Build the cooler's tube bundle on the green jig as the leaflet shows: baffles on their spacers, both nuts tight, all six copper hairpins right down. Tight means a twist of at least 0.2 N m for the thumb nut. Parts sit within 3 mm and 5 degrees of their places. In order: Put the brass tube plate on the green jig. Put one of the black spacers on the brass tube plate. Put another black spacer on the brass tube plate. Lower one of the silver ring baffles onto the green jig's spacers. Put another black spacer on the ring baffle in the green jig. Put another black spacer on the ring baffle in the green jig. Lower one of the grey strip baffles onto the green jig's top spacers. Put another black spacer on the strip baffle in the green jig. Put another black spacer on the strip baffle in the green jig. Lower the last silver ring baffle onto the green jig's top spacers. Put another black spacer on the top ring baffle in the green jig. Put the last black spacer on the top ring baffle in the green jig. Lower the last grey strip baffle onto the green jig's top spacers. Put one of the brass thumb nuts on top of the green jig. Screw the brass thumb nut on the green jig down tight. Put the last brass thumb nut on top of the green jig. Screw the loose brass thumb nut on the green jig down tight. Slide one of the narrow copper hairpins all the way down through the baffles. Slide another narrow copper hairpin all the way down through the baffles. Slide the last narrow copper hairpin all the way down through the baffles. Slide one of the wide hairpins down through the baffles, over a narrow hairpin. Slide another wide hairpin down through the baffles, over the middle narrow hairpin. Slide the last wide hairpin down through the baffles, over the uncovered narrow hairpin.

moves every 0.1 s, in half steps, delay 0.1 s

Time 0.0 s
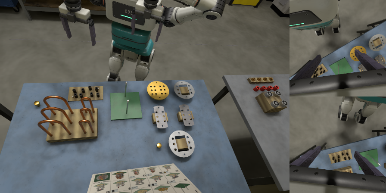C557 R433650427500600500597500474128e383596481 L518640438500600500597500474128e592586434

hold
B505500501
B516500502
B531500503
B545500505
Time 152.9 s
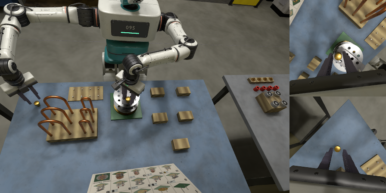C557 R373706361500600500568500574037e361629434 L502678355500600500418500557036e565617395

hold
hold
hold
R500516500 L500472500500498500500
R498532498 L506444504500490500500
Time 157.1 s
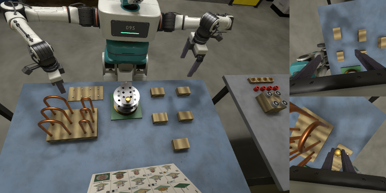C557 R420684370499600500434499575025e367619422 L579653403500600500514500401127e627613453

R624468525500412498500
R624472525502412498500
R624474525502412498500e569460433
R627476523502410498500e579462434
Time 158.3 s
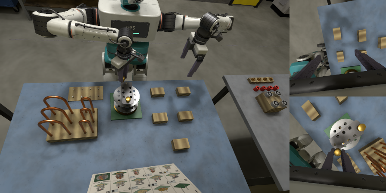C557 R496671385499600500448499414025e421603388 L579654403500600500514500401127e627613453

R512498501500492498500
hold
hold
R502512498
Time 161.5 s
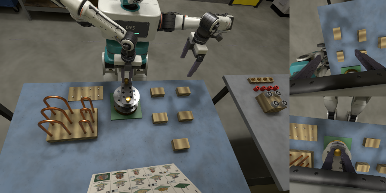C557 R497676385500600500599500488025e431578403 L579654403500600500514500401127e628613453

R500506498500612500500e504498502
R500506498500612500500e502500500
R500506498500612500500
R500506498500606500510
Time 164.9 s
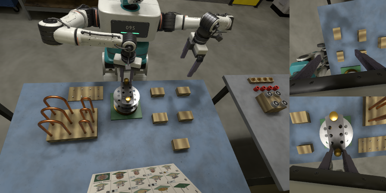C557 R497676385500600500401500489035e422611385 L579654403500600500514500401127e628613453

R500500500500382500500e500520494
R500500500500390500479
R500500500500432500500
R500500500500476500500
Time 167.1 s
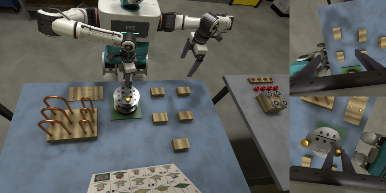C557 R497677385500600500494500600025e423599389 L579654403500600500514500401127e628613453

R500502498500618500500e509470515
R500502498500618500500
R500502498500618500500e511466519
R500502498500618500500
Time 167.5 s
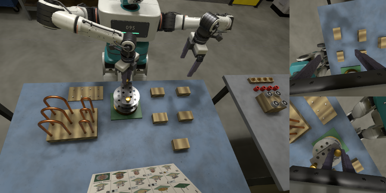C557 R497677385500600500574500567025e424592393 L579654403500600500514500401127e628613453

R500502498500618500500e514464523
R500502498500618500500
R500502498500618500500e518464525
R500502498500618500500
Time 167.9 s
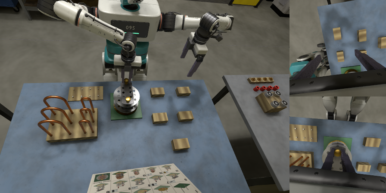C557 R497677385500600500599500484025e428584398 L579654403500600500514500401127e628613453

R500502498500620500500e522464530
R500502498500618500500
R500502498500610500510e526466532
R500502498500568500500
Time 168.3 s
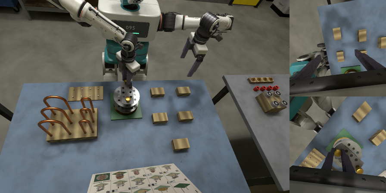C557 R497677385500600500550500413025e433577405 L579654403500600500514500401127e628613453

R500502498500524500500
hold
R500500500
hold
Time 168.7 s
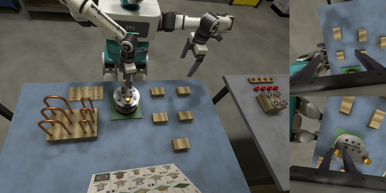C557 R497677384500600500531500405035e433576405 L579654403500600500514500401127e628613453

hold
hold
R500500500500450500500
R500500500500400500500e478530472
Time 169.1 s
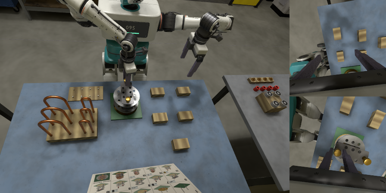C557 R498677385500600500545500411035e432577404 L579654403500600500514500401127e628613453

R500500500500384500500
R500500500500382500500
R500502500500382500500e480536470
R500502500500382500500
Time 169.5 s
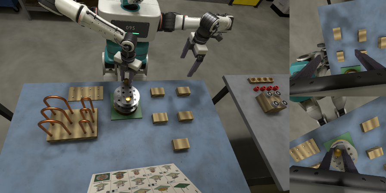C557 R497677385500600500598500479035e427585397 L579653403500600500514500401127e628613453

R500500500500382500500e488532477
R500500500500382500500
R500500500500382500500
R500500500500382500500e493532483
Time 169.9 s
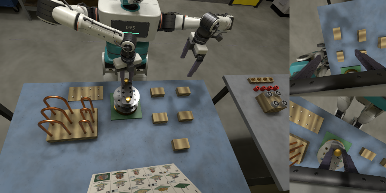C557 R497677385501600500578499563035e424594392 L579654403500600500514500401127e628613453

R500500500500382500500
R500500500498382500500e495528486
R500502500500382500500
R500502500500382500500e499524488
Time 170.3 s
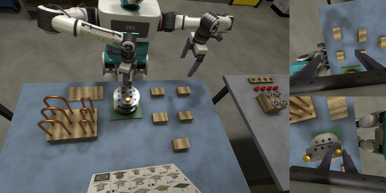C557 R497677385500600501499499600035e423600389 L579653403500600500514500401127e628613453

R500500500500382500500
R500500502498382500500
R500500500498382500500e499526490
R500500500500382500500
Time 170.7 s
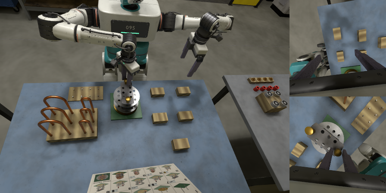C557 R497677385500600500422500562035e422606386 L579654403500600500514500401127e628613453

R500500500500382500500e501522492
R500500500500382500500
R500500500500382500500e500520494
R500502500500382500500
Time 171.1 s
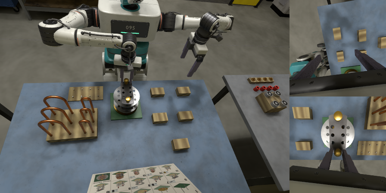C557 R497677385500600500402500478035e422611385 L579654403500600500514500401127e628613453

R500500498500380500500
R500500500500388500479e498514496
R500500500500432500500
R500500500500476500500
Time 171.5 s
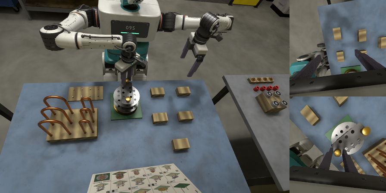C557 R497677385500600500443500418035e423614384 L579654403500600500514500401127e627613453

hold
hold
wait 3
R500500500500550500500
R500500500500600500500
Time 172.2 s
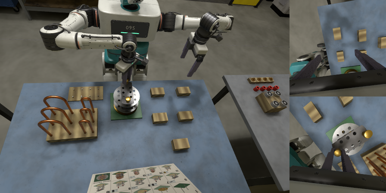C557 R497677385500600500441500419025e423614384 L579654403500600500514500401127e628613453

R500500500500618500500e498478506
R500500500500618500500
R500500500500618500500
R500500500500618500500e501476508
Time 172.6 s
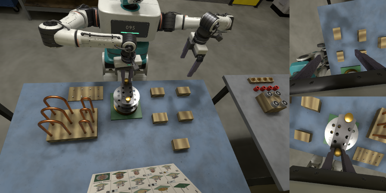C557 R497677385500600500400500494025e422610385 L579654403500600500514500401127e628613453

R500500500500618500500
R500500500500618500500e503472510
R500500500500620500500
R500502500500620500500e505470512
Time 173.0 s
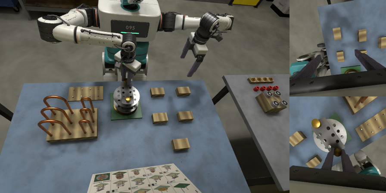C557 R497677385500600500433500574025e422604387 L579654403500600500514500401127e628613453

R500500500500618500500
R500502500500618500500
R500502498500618500500e507472513
R502502498500618500500
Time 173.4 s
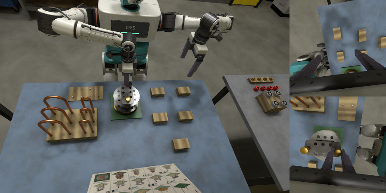C557 R497677385500600500516500599025e423598390 L579654403500600500514500401127e628613453

R500502498500618500500e509468517
R500502498500618500500
R500502498500618500500e511466519
R500502498500620500500
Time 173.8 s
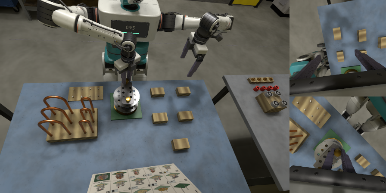C557 R497677385500600500587500549025e425591394 L579654403500600500514500401127e628613453

R500502498500620500500e514466523
R500502498500618500500
R500502498500618500500e518464527
R500502498500618500500
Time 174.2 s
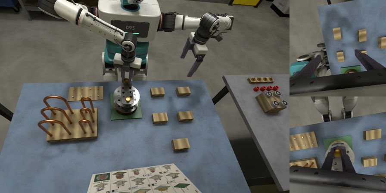C557 R497677385500600500593500462025e429583399 L579654403500600500514500401127e628613453

R500502498500618500500e524462532
R500502498500610500510
R500502498500568500500
R498500498500524500500
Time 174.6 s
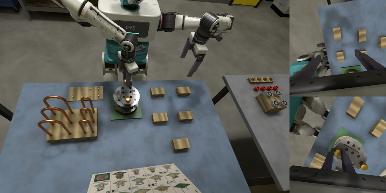C557 R497677385500600500535500406025e433577404 L579654403500600500514500401127e628613453

hold
hold
hold
hold
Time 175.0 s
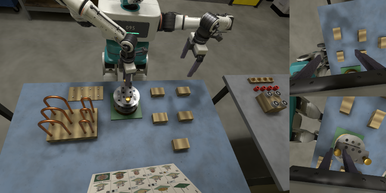C557 R497677384500600500531500405035e433577404 L579654403500600500514500401127e628613453

hold
R502502500500450500500
R502502500500400500500e480528474
R500500500500384500500
R500498500500382500500
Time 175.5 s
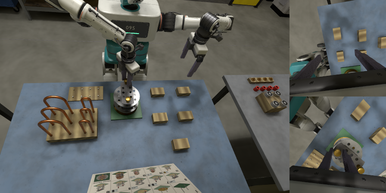C557 R497677385500600500579500438035e429582400 L579654403500600500514500401127e628613453

R500500500500382500500e480534472
R500502500500382500500
R500500502500382500500e488534477
R500500500500382500500
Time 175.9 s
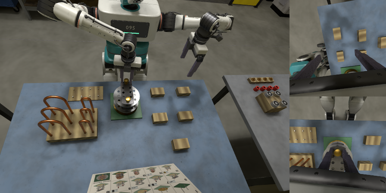C557 R497677385500600500597500523035e425590394 L579654403500600500514500401127e628613453

R500500500500382500500e491532481
R500500500500382500500
R500500500500382500500e493530483
R500502500500382500500
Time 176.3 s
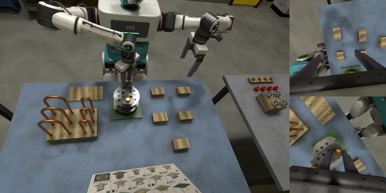C557 R497677385500600500543499590035e423597390 L579654403500600500514500401127e628613453

R500500500500382500500e497528488
R500500500500382500500
R500500500498382500500e499524490
R500500500500382500500
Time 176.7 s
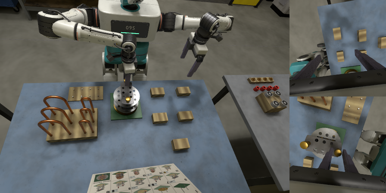C557 R497677385500600500456500590035e422604387 L579654403500600500514500401127e628613453

R500500500500382500500e499524490
R500502500500382500500
R500500500500382500500e501522492
R500500500500382500500
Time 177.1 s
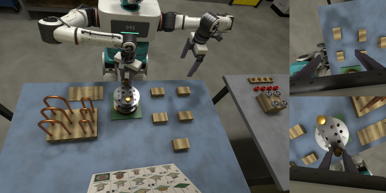C557 R497677385500600501403499522035e422609385 L579654403500600500514500401127e628613453

R500500500500382500500e500520494
R500502500500380500500
R500500500500380498500e500516496
R500500500500390500478
